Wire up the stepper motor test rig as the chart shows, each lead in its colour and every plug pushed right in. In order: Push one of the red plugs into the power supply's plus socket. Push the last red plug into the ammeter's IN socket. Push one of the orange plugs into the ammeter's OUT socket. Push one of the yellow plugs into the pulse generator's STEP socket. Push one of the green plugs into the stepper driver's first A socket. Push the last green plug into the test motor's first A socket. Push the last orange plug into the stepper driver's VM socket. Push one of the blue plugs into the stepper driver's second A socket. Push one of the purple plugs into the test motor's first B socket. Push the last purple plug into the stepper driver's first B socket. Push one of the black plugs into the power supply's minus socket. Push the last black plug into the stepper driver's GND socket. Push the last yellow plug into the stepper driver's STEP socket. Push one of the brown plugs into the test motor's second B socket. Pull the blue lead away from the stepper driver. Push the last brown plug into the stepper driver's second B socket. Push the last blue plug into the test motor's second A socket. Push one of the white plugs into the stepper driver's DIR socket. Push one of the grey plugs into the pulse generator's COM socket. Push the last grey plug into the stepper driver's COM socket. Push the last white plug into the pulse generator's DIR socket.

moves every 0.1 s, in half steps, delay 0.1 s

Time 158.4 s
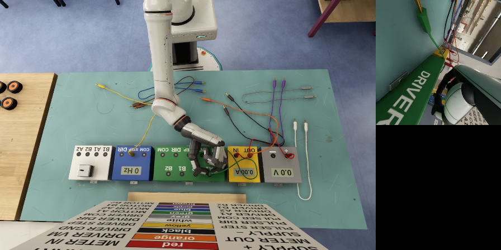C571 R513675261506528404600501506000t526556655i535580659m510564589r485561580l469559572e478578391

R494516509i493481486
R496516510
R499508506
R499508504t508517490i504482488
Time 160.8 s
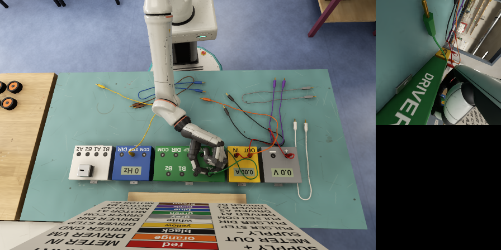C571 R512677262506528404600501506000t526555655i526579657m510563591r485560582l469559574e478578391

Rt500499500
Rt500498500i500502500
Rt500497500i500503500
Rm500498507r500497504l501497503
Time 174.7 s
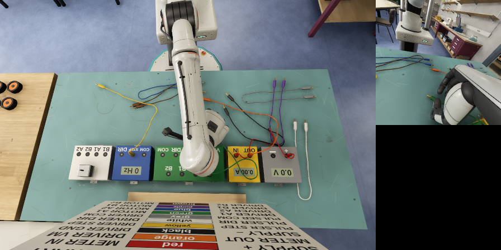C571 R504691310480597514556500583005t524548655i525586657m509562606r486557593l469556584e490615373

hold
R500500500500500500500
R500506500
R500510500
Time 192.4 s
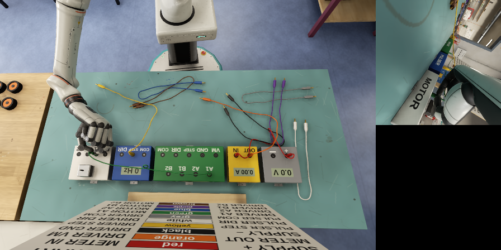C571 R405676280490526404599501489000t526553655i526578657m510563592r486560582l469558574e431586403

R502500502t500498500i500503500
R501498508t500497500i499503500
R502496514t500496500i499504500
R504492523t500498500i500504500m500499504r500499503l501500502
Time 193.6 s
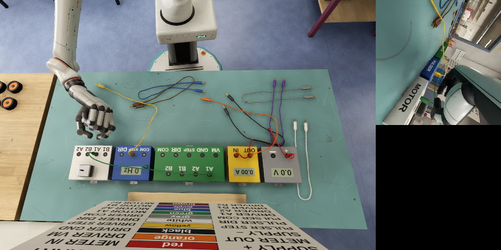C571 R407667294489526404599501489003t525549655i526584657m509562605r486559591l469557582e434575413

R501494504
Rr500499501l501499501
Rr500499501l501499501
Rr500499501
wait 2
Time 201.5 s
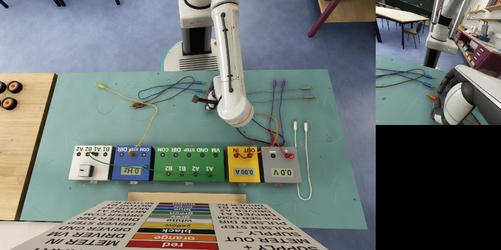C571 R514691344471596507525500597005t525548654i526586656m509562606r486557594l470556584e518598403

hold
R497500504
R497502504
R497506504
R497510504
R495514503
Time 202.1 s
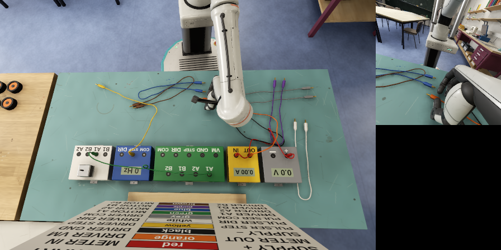C571 R514692344471596507525500597005t525548654i526586656m509562606r486557594l470556584e517598402

R495512503
R497508504
R500504502
R500502502
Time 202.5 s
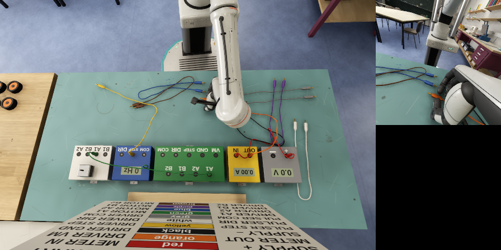C571 R513695344471596508525500597005t525548654i526586656m509562606r486557594l470556584e517599402

hold
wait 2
Rt500505500i500495500
hold
Ri500495500
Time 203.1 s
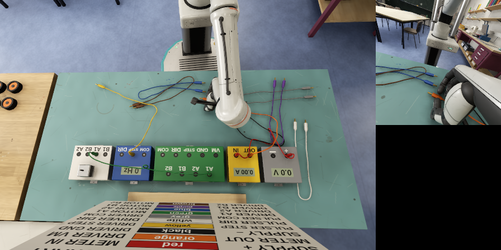C571 R513695344471596507525500597001t525550654i526583657m509562606r486557594l470556584e517599402

Rt500503500i501495500
Rt500498500i501495500
Rt500500499i500499499m500500499r500500499
R498500502t500502498i500498498m500500495r500500496l500500497
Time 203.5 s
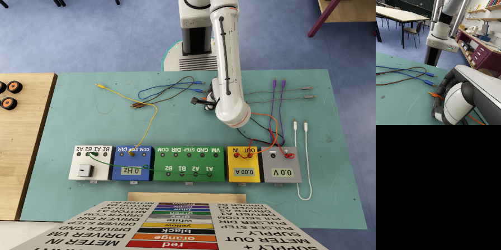C571 R514695344471596507525500597000t525551655i526579657m509562605r486557594l470556584e517599402

Rt500504498i500499498l501500496
Rt500505499i500497499m500500495r500500496l501501496
Rm500500496r500500496l501501496
Rm500500496r500501496
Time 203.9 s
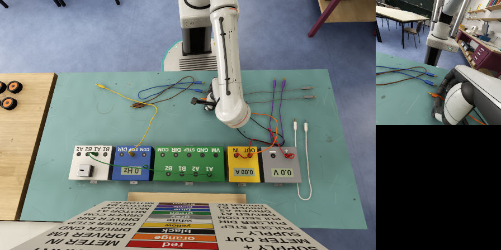C571 R513695344471596507525500597000t524553654i526579656m509562600r486557589l470556580e517599402

Rt501503499m500500496r500501496l500501497
Rm500500496r500501496l500501497
Rm500500496l500501497
Rm500501497r500501497l500501498
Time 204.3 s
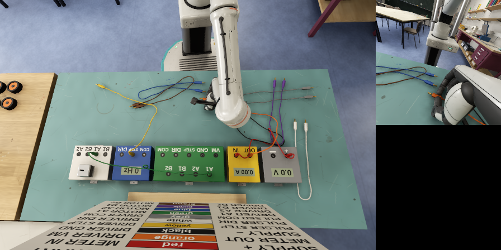C571 R513695344471596507525500597000t525553654i526579657m509562594r486558584l470558576e517599402

hold
Rr499502499
hold
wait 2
R500490502
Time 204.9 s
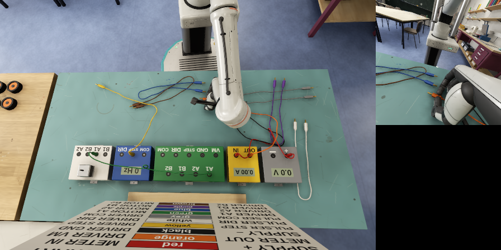C571 R513695344471596507525500597000t525553654i526579656m509563592r485560582l469558574e517599402

R498482502
R498480502
R498482502i500498499
R500480502t500502499m500499502r500500502l501499502
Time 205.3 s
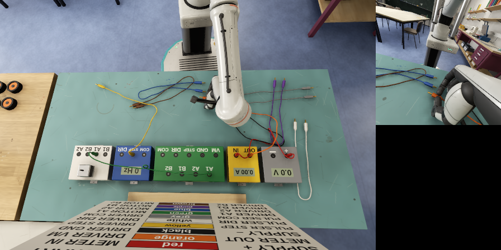C571 R513692344472596507525500597000t525553654i526579656m509563592r485560582l469558574e517597403

R500480500m500499503r500499503
Rm500499503l501499502
R500496502m500500503
hold
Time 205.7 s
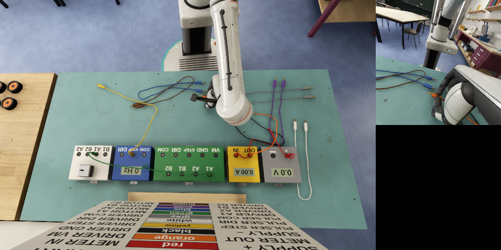C571 R513689344472596507525500597000t525553654i526579656m509562595r486559585l470557577e517596403

hold
R498486502498500500500t501504499i501497499m500500499
R498472500495500495500t501505498i501496498m500501497r500501498l500501498
R498464498492502488500i501495498m500500496r500501497l500501497
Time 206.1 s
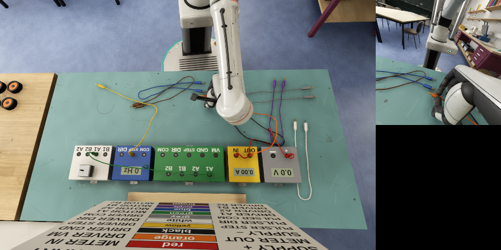C571 R513687344473596506525502597000t525554654i526579657m509562595r486559584l470558576e517594404

R495464495491504482500i500496498m500500496r500501496
R493464493490504476500i500495498m500501497r500501497l500501498
R491464492488506474500t501506498i501495498m500501497
R493466493486506473500t501505498m500501498r500501498l500501499
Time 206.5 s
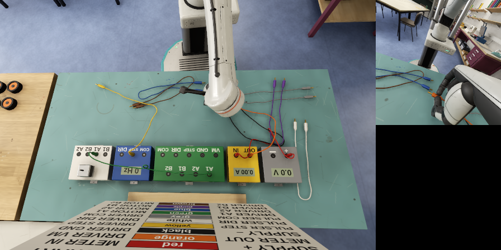C571 R513679341489599498529505596000t525554654i526578657m509563590r486560581l469559573e511586409

R495468491486506473500
R498468489486506473500t501507497i501494497
R498472489486506475500t501506497i501495497
R496476489484508475500
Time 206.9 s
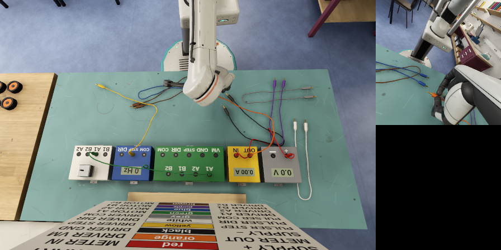C571 R514673338508599488535509593000t525554655i526578657m509564589r486561580l469560572e506580413

R496476487484508475500t501507497i501494497
R496478485484508475500t501508496i501493496
R496480485484508475500t501507497i501494497
R496482485484510477500t501508496i501493497
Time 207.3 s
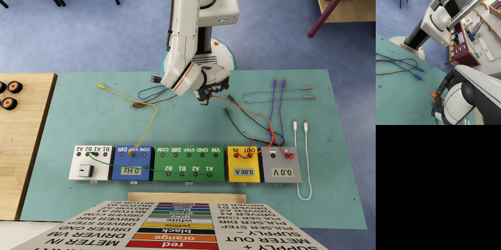C571 R515668334525594475543512590000t525554655i526578657m509564589r486561580l469560572e500576417

R496482485484510477500t501509495i502492496
R496486485484510477500t501510495i502491495
R498488486484512477500t501511494i502490494
R499488484482514477500
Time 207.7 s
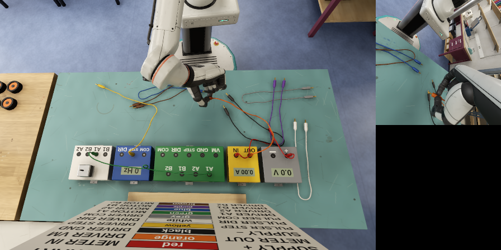C571 R515665329537585462553514584000t525554655i527578657m509564589r486561580l469560572e496573421

R497490481481514479500
R497490481483514479500i502490495
R499490482483514479500
R499492482483516479500
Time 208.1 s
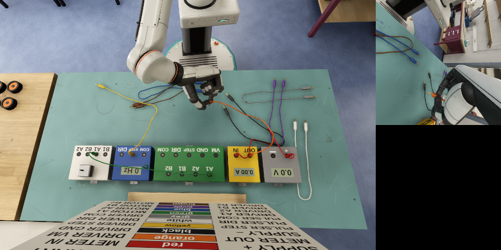C571 R515662323545572448564515576000t525554655i527578657m509564589r486561580l469560572e493571424

R499494482485518481500
R501494480485520481500
R503494480485520481500
R504496478485520483500
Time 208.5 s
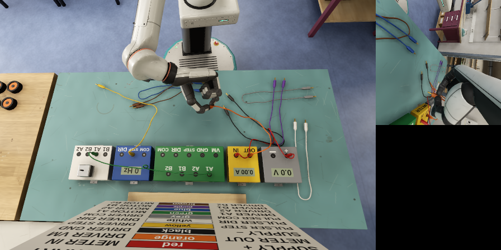C571 R516660317546559434576512564000t525554655i527578657m509564589r486561580l469560572e491570426

R506496477484520485500
R506498475484522485500
R507500473486522486500
R507500473488522488500
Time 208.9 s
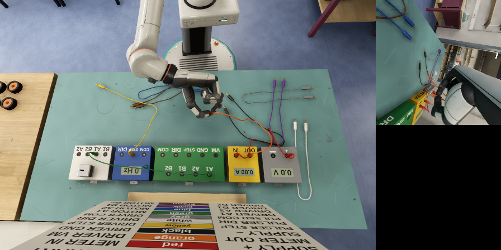C571 R516659310540547421586509550000t525554655i527578657m509564589r486561580l469560572e490569427

R509498473488524488500
R509498471488524490500
R507502469489522492500
R509506469491522492500
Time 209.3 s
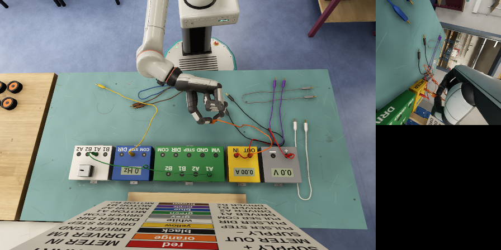C571 R517659302529538412594505533000t525554655i527578657m509564589r486561580l469560572e492568427

R510508467491522492500
R510508465493522495500
R510510463492522497500
R511512459492522497500
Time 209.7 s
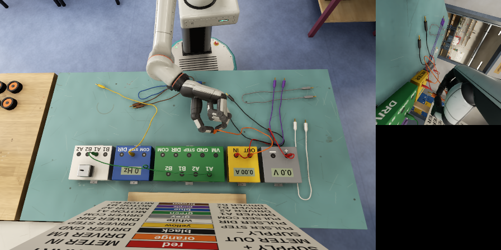C571 R518661293515532406599502517000t525554655i527578657m509564589r486561580l469560572e494570425

R511518457494518497500
R507518457496512499500
R507516461496506499500
R503514468496502499500
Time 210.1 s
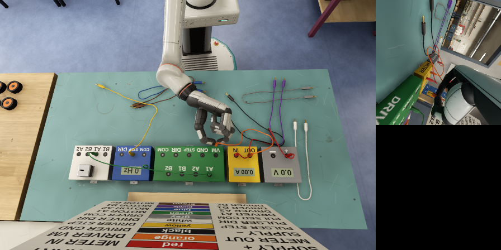C571 R518664283506529405600501507000t525554655i527578657m509564589r486561580l469560572e496574420

R502512476
R502506488498500502500
Rt502510495i501492496
Rt501509496i500493497
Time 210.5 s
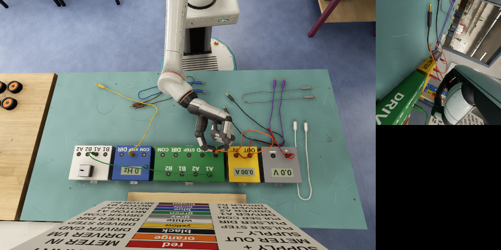C571 R519666279506528404600502507000t525554655i527578657m509564589r486561580l469560572e496577417

R502498502t501505497i500497498r499501499l500500499
hold
hold
R502498502l501500500
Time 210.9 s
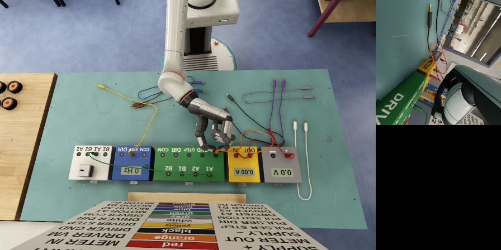C571 R519666279506528404600502507000t525554654i526578656m509564589r485561579l468560572e496577417

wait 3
R500500500
R500502498
R500506498
R502510500498500498500
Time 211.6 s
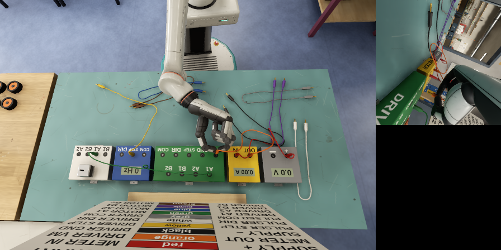C571 R519667279506528404600502507000t525554654i526578656m509564589r485561579l468560572e496578416

R502510500
R502510498498500500500
R500508498
R498510500
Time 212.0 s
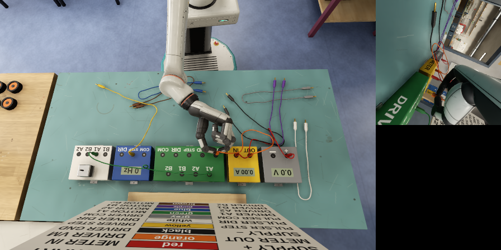C571 R520670278506527404600501507000t525554654i526578656m509564589r485561579l468560572e496580415

R498508502
R500506502
R500504502
R500502502
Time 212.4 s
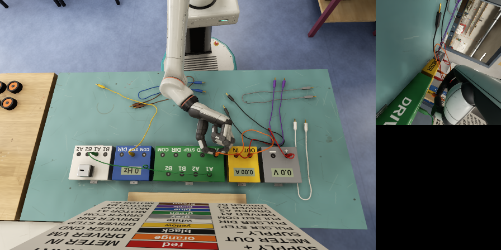C571 R519672278506527404600501507000t525554654i526578656m509564589r485561579l468560572e496581414

R500502502
R500504502
R500504502
R500504502
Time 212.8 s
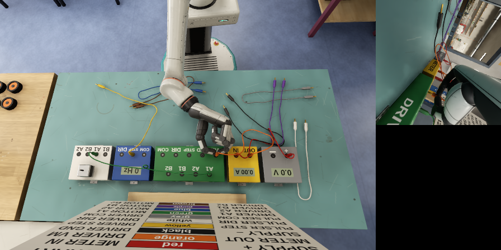C571 R519673278506527404600501507000t525554654i526578656m509564589r485561579l468560572e496582413

R500504502
R500506502
R500504502
R500504502t502506497
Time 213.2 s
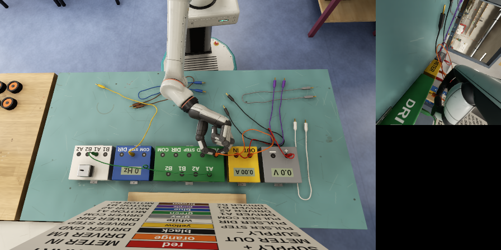C571 R519674278506527404600501507000t525554654i526578656m509564589r485561579l468560572e496582413

Rt502507496i501495498
Rt502508496i501494498
Rt502509495i501493497
Rt502510495i501491496
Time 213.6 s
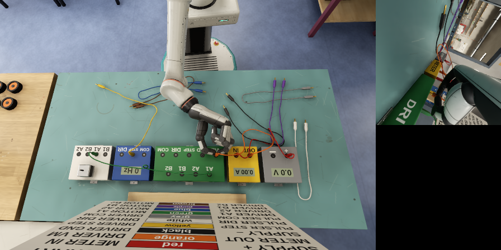C571 R519674278506527404600501507000t525554654i526578657m509564589r485561579l468560572e496582413

Rt502511494
Rt503517491i503485492m500500501r500500501l501499501
R502502502t504521488i504482489
R502506502i504481489
R501508504m500500499
R501508504r500500499
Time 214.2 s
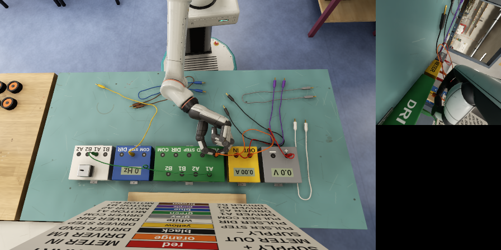C571 R519675278506527404600501507000t525554654i526578657m509564590r485561580l469559573e495583412

R499510504t504522488l500501500
R499512504
R501514504
R501516504
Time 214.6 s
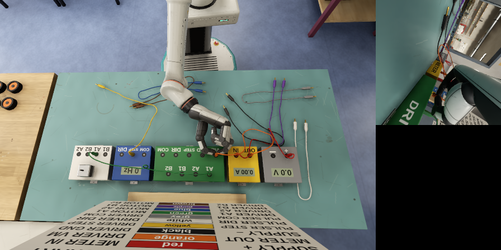C571 R519676278506526404600501507000t525555654i526578657m509564589r486561579l468560572e495583412

R501516504
R499512504
R499510504
hold
